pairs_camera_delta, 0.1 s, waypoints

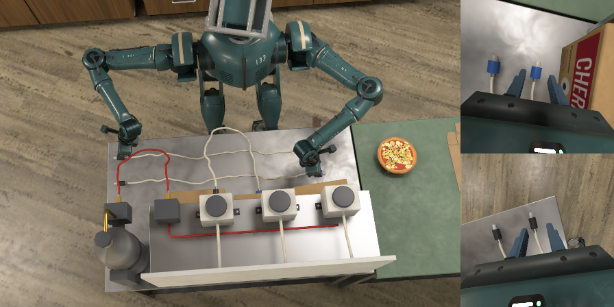R -426 -18 1860, -35 32 88, -1 -94 34, 37. L 337 56 1811, 40 32 86, 2 94 -35, 44. Base. Camera 1804, -2 -35 -94

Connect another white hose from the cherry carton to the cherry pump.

R: position x=-10 y=+8 z=-3 rotation rx=-0.2 ry=-0.2 rz=-0.1 | L: position x=+5 y=+0 z=+2 rotation rx=+0.4 ry=-0.3 rz=-1.5 | base forward=-1 left=+0 turn_left=+0.0
